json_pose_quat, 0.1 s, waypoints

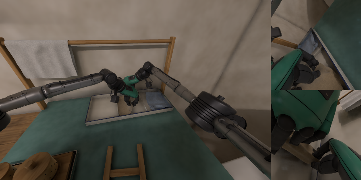R 679 -11 60, 27 13 -95, -5 99 13, 0, tips 14 39 125, 25 52 126, 7 55 126, -10 43 56, -22 42 51. L 561 -26 59, 23 8 -97, -15 99 4, 1, tips 15 -43 124, 23 -58 125, 6 -59 126, -10 -43 56, -22 -42 51. Base. Head -6 26. Camera 149 -9 423, 83 -9 -55, -10 -100 1
{"right": {"position": [0.679, -0.011, 0.060], "rotation": [0.138, -0.014, 0.988, 0.066], "gripper": 0.000, "thumb": [0.014, 0.039, 0.125], "index": [0.025, 0.052, 0.126], "middle": [0.007, 0.055, 0.126], "ring": [-0.010, 0.043, 0.056], "little": [-0.022, 0.042, 0.051]}, "left": {"position": [0.561, -0.026, 0.059], "rotation": [0.120, -0.070, 0.990, 0.030], "gripper": 0.001, "thumb": [0.015, -0.043, 0.124], "index": [0.023, -0.058, 0.125], "middle": [0.006, -0.059, 0.126], "ring": [-0.010, -0.043, 0.056], "little": [-0.022, -0.042, 0.051]}, "base": [0.000, 0.000, 0.000], "head": [-0.098, 0.449]}

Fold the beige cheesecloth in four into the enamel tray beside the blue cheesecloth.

{"right": {"position": [0.682, -0.021, 0.054], "rotation": [0.138, -0.013, 0.988, 0.070], "thumb": [0.016, 0.053, 0.120], "index": [0.022, 0.044, 0.123], "middle": [0.005, 0.049, 0.123], "ring": [-0.010, 0.044, 0.056], "little": [-0.021, 0.041, 0.052]}, "left": {"position": [0.563, -0.036, 0.052], "rotation": [0.121, -0.070, 0.990, 0.031], "gripper": 0.000, "thumb": [0.016, -0.052, 0.120], "index": [0.023, -0.053, 0.123], "middle": [0.006, -0.052, 0.123], "little": [-0.021, -0.041, 0.052]}, "head": [-0.093, 0.460]}
